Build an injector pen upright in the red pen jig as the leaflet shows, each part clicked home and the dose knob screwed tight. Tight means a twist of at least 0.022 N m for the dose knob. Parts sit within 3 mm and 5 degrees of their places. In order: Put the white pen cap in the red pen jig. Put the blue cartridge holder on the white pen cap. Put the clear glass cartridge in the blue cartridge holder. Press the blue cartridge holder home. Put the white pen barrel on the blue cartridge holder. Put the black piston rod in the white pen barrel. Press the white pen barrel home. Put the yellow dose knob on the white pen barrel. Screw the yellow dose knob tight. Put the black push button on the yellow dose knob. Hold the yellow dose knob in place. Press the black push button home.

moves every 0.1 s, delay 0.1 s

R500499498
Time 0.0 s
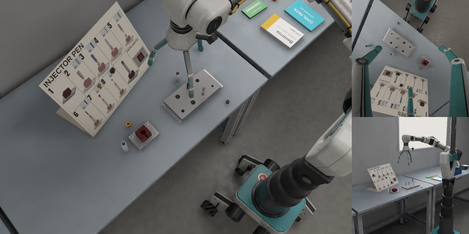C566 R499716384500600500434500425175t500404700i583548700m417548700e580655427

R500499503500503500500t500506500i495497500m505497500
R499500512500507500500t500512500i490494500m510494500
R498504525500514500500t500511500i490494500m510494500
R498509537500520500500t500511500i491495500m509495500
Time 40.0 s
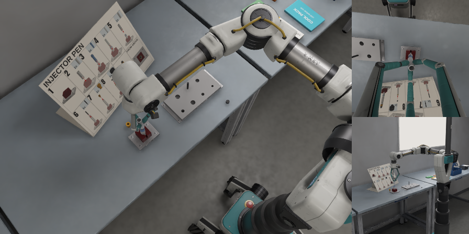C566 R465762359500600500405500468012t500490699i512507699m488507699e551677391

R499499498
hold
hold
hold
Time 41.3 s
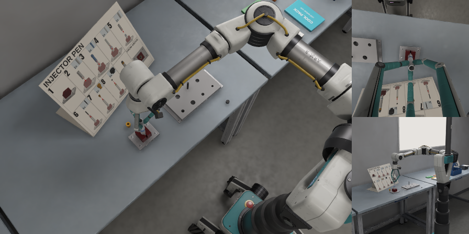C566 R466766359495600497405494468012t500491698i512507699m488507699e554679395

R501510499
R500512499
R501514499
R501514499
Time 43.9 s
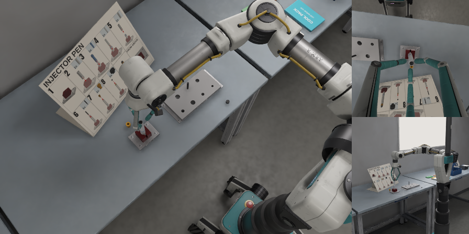C566 R466758360495600497405494468027t500480699i517510699m483510699e555676396

R535465541
R545486553501500498500
R549504559e550502538
R550518558501500498500
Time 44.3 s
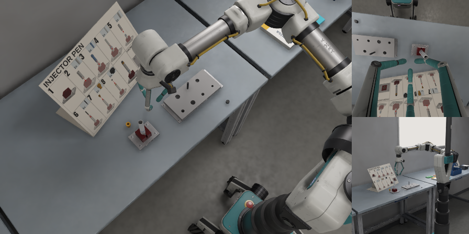C566 R478747374495600498405495468027t500480699i517510699m482510699e566669404

R548527556501500498500
R546533554501500497500
R544537552e543518523
R540539546501500498500
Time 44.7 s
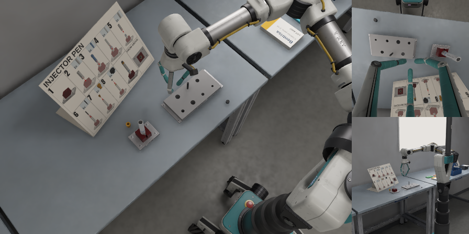C566 R493755392497600499405497468027t500480699i517510699m482510699e584673415

R534538539
R525534528502500498500
R516528518
R508517508
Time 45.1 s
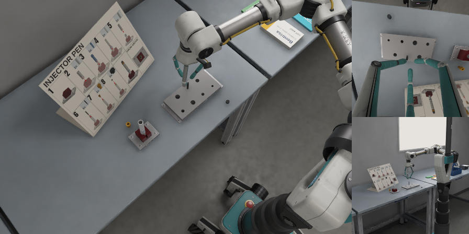C566 R506770407499600499405499468027t500480699i517510699m482510699e596679421

hold
hold
R500499499
hold
R500500499t500503500i498499500m503499500
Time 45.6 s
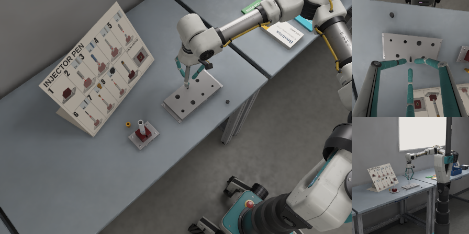C566 R508773409500600500405500468027t500480699i517510699m482510699e597682421

R500504498t500502499m503499499
R499510498t500508498i490494497m511494497
R499515498t500499500i500499500m500499500
R499518499t500506499i493496498m507496498
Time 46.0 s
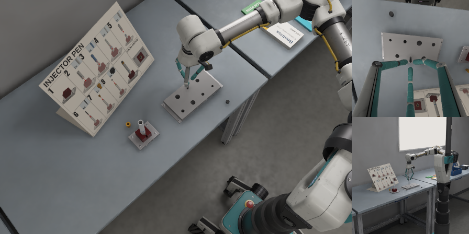C566 R508775409500600500405500468013t500486698i511507698m490506698e597682421

R500516499t500498502i503502502m497502502
R500512499t500499501
R501507498t500497501
hold
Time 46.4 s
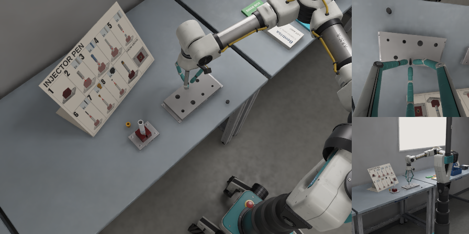C566 R507780409500600500405500468016t500485700i513507699m488507699e596686421

hold
R500499499
hold
Rt500503500i498498500m503498500
Rt500505500i496497500m505497500
Rt500505500i495497500m505497500
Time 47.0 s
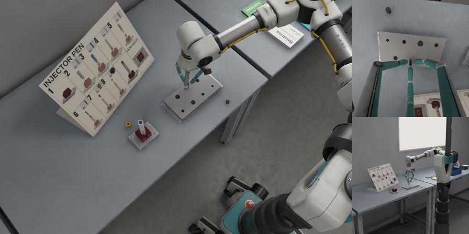C566 R507782409500600500405500468017t500485700i513508700m487507700e596686421

Rt500505500i495498500m505497500
Rt500505500i495498500m505497500
Rt500501500i499500500m501499500
Rt500504498i494496497m506496497
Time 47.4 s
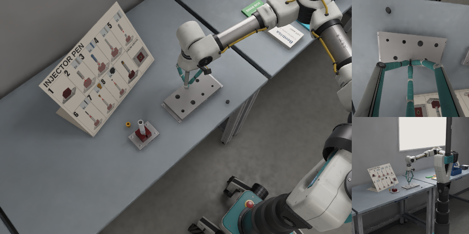C566 R507782409500600500405500468006t500491700i509505700m492504700e596686421

Rt500508496i489493494m511493494
R500497499t500511495i486491493m515492493
R500489499t500511496m514493494e501494500
R499478498e502488500
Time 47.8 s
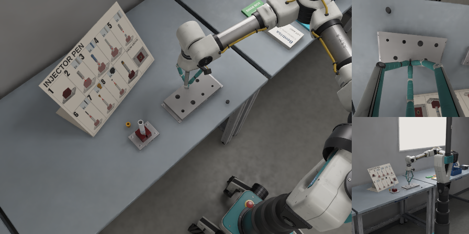C566 R507781409500600500405500468003t500492699i507504699m494503699e596686421

R496463493e500481499
R491453486e494477496
R480447473
R469448461
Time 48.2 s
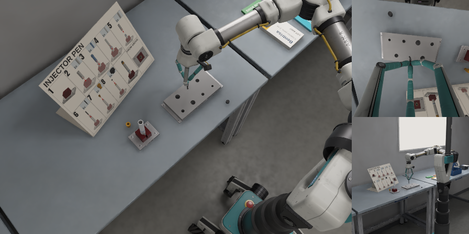C566 R506771407500600500405500468003t500492699i507504699m494504699e596680421

R461453451
R456457446e454480475
R455463442e451480470
R453466441e450483466
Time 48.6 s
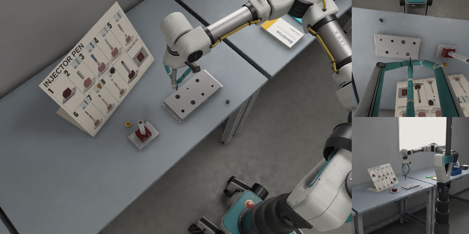C566 R494755393500600500405500468003t500492699i507504699m494504699e583673415

R453471441e449486462
R453476441e450491459
R455483443e453496458
R460489449e460500461
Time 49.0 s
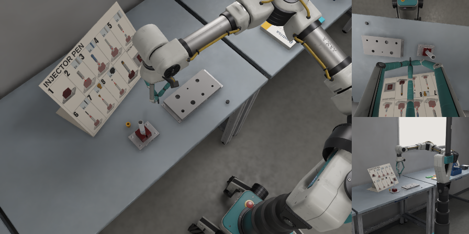C566 R478745374500600500405501468003t500492699i507504699m494504699e565667402

R470500462e470504470
R481508475
R491510488
hold
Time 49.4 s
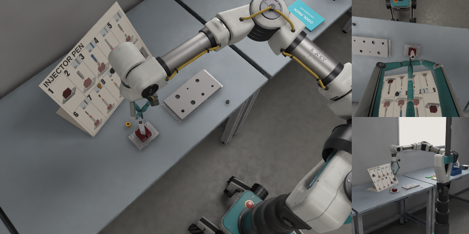C566 R466744360501600501405501468003t500492699i507504699m494504699e552667391

hold
R501499498500500501500
hold
hold
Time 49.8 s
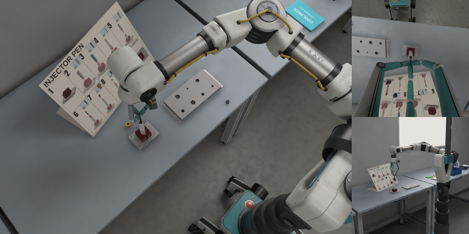C566 R465746359500600500405500468003t500492699i507504699m494504699e552668390

R500501499500500502500
R500503499500500503500
R501506499
R500507499
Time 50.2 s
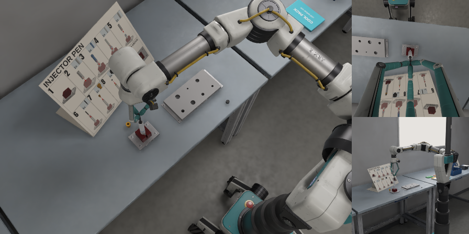C566 R465746359498600500405498468003t500492699i507504699m494504699e553669391

R500509499
R500511498
R500514498
R501518498
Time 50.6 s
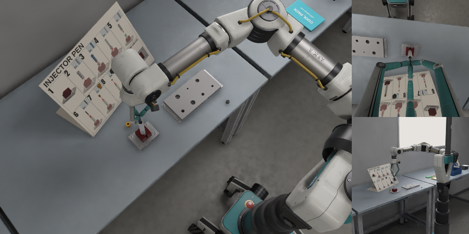C566 R465749359497600500405497468003t500492699i507504699m494504699e553670392

R500520498
R500521499
R500519499e499507500
R501516499e500507501
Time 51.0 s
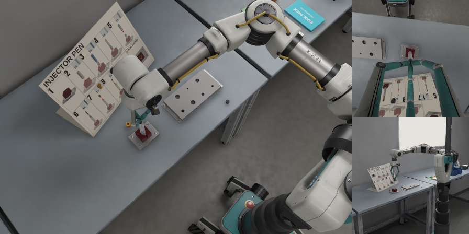C566 R465756359497600500405497468003t500492699i507504699m494504699e552674392

R500511498
R500507498t500509497i487490494m514493494
hold
R500501499
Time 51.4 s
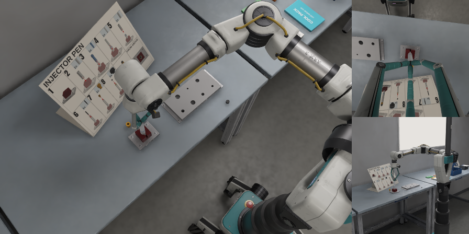C566 R465761359497600500405497468003t500492699i507504699m494504699e552676392

hold
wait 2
Rt500508498i490493496m510495496
R501499498t500503499i497498499m504498499
R500498498t500499500i501500500m499500500
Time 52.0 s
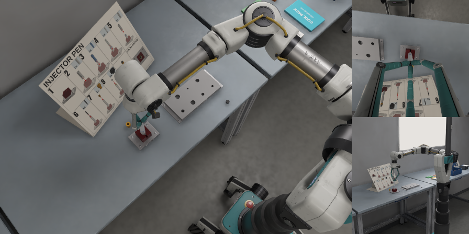C566 R465761359497600500405497468003t500492699i508504699m494503699e552676393

Ri501501500m499501500
R500498499t500498500i501501500m498501500
R500497499t500498500i502501500m498501500
R501496499t500495500i505502500m494503500
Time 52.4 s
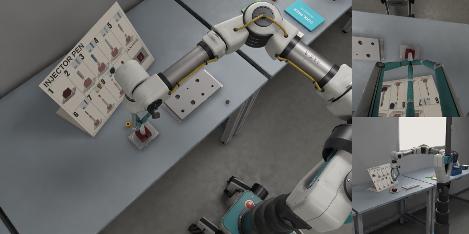C566 R465761359497600500405497468007t500490699i509505699m492504699e552676392

R500493498500498500500t500490500i508505500m491506500
R500485499501489500500t500492500m492505500
R497476500501476500500i504503500
R488469507501459500500e493491491
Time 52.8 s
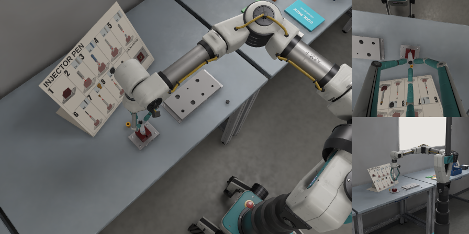C566 R465759359497600500406497465026t500480699i517510699m483510700e552675393

R477471513501445499500
R467495519502436499500
R465525520502432499500
R471552517502431499500e478540476
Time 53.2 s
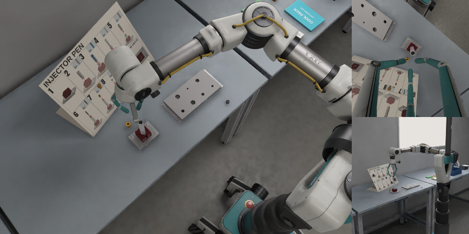C566 R459750363498600500440498420029t500479699i518511699m482511700e549674388

R480564512502431499500e483542479
R489564507502431500500e488538484
R494559503501433500500
R497547501501442500500
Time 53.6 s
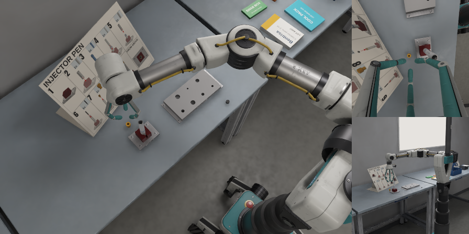C566 R451767368500600499506499400029t500479699i518511699m482511700e542688381

R499536500501455500500
R500520498501473501500
R501509498501487501500
hold
